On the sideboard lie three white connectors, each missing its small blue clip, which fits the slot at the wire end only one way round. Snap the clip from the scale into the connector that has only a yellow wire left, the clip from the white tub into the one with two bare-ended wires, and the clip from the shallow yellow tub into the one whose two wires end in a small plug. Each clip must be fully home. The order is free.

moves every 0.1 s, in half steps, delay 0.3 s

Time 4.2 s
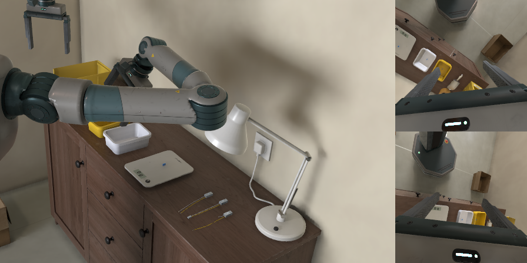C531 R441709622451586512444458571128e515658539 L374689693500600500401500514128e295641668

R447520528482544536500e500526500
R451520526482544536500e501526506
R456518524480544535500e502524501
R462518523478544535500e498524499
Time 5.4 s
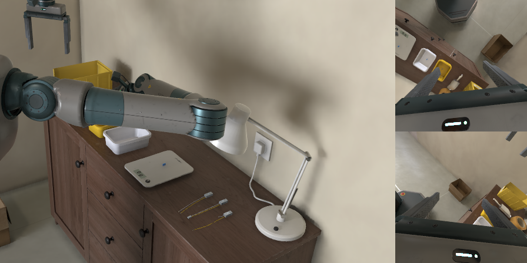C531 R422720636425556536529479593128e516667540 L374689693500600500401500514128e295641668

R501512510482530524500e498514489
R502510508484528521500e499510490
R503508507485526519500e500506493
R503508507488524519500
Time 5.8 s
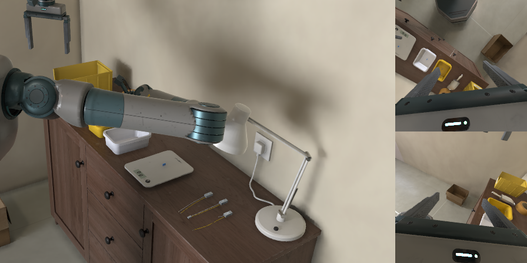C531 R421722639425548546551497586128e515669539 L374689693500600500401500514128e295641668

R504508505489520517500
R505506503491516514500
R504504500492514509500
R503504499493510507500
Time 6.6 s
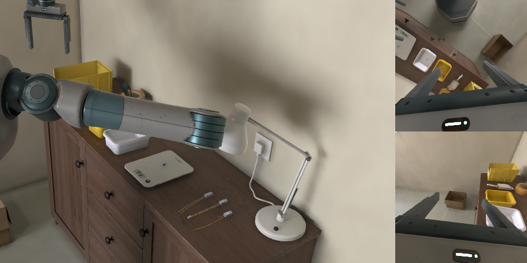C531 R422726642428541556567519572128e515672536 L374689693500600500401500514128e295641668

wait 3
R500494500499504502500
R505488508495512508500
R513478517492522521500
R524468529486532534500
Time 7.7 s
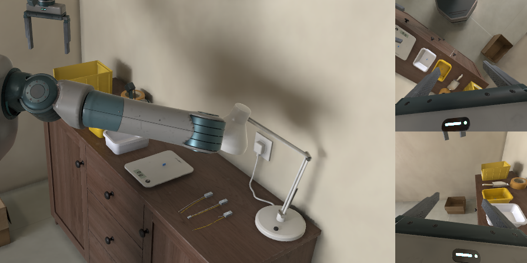C531 R425723646432535564573533560128e515674534 L374689693500600500401500514128e295641668

R631466555471582595500
R655480544471588605500e479558444
R676498529471592612500e475560442
R693518509475596617500e473556442
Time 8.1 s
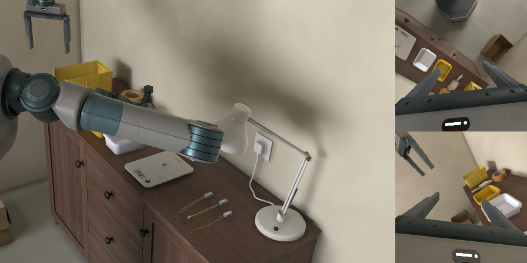C531 R439716656449521583567570524128e513678529 L374689693500600500401500514128e295641668

R702540484479600619500e469556440
R700562457483602620500e466554441
R690584431485602616500e466550445
R674600409489600611500e465546447
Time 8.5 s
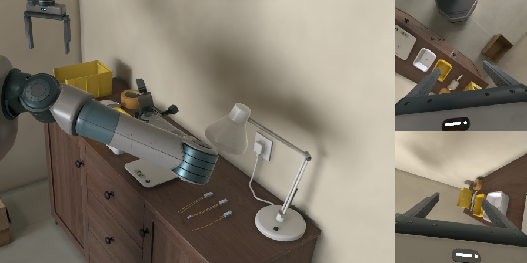C531 R468717661486515598512598487128e509687519 L374689693500600500401500514128e295641668

R654608392494598603500e464544451
R628610380495596594500e465540454
R603608376497590583500e466538460
R577600378497580572500e469530466
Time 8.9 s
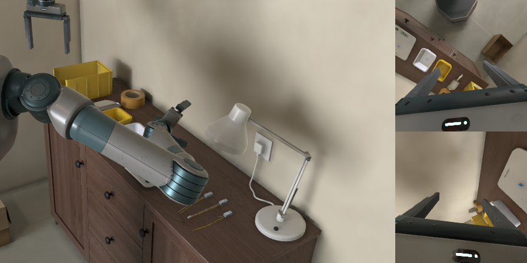C531 R500730650528529592442581493128e503695508 L374689693500600500401500514128e295641668

R555590388499570558500e475524472
R536574402497558546500e481518478
R523556422497546534500e485514486
R513536446498532522500e493510493
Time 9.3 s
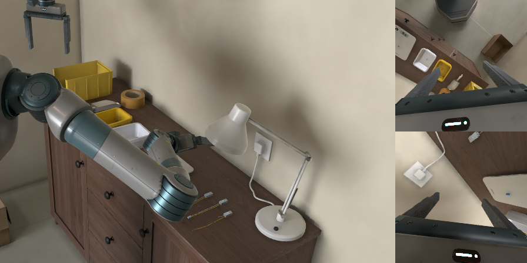C531 R517748630551549571416545529128e497702500 L374689693500600500401500514128e295641668

R505518470499518513500
hold
R499500494
hold
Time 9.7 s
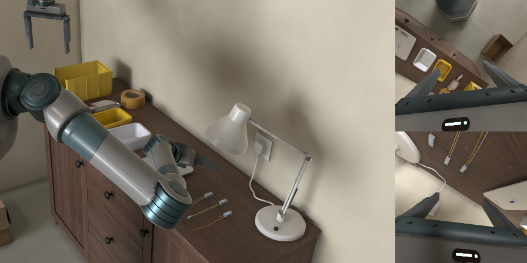C531 R521758618556560557418529550128e494705496 L374689693500600500401500514128e295641668

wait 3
R497494498
hold
hold
R497496498
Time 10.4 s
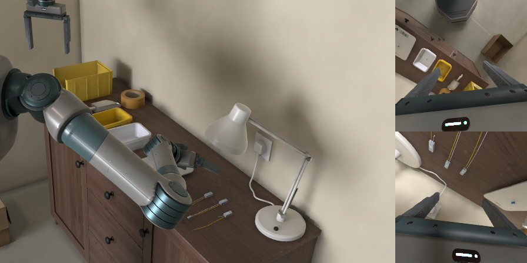C531 R521758617556561555419528551128e494705496 L374689693500600500401500514128e295641668

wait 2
R500502496502506504460 L506508490497496498460e507498500
R506508494505512508460 L516518482490494496460e510498499
R513516491506518513460 L531532470484488492460e518510502
R517524487508524517460 L542542463476484489460
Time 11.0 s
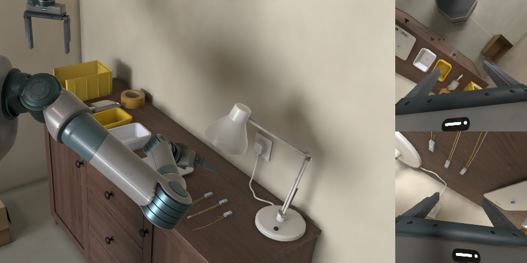C531 R521758617556561556419528551128e494705496 L374689693500600500401500514128e295641668

R520528487509528520460 L555556454471480486460
R520530487511532524483 L564562448466478486480
R523532486511534524500 L568566441465476485500
R521536485511532524500 L571568441463476484500
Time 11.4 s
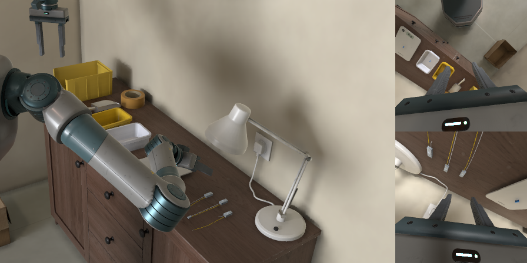C531 R523761616557563552422521559047e492708496 L378694689503600492400504508050e297642669

R519542488509528520500e488534516 L570566442463476484500
R514548490506522516500 L566562445465476485500
R509548494504514509500 L559554452469480485500
R502546497 L546546461474482488500
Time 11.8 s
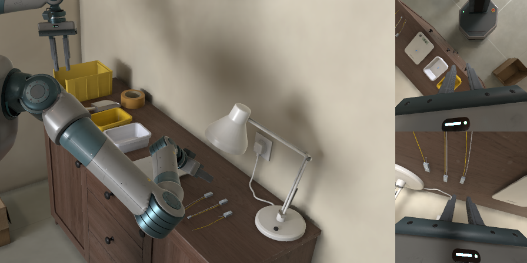C531 R527766614557568546432507573030e489715498 L390705681513596474401512493030e301654670

R499530497502502501500 L533532471482488491500
L523520479487490494500
L513510487
hold
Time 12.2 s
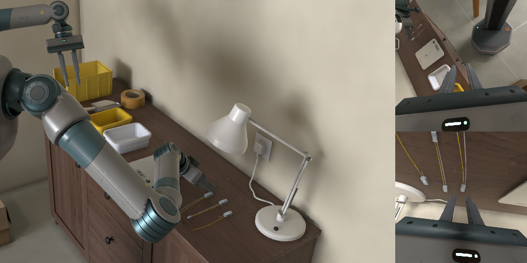C531 R529775613557571542440501580030e487720500 L400715673525588459404517478030e304666670

hold
hold
hold
hold
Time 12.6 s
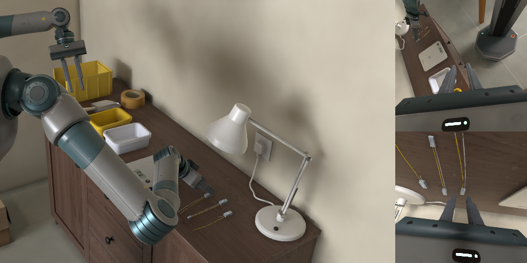C531 R529777613557571542440500580030e486721500 L403718670528585455405518473030e305670670

L497496498
L495496497
hold
L495496497
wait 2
R498498499
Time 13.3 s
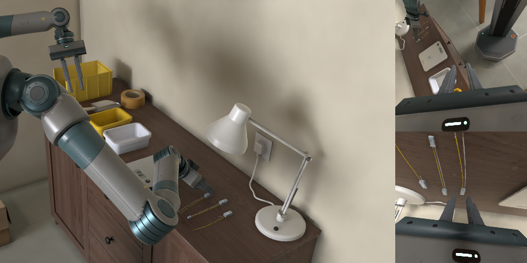C531 R529777613557571542440500580030e486721500 L403718670529585455405518473030e305670670

R497502498
R497506498
R497510498
R496510500
R496510500
R496508500
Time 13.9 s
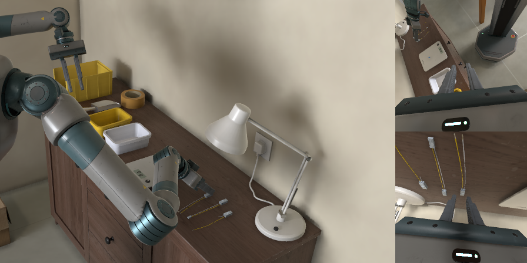C531 R529778613557571542440500580030e485722500 L403717670529585455405518473030e305670670

R497508498
R497508498
R497510498
R498508499
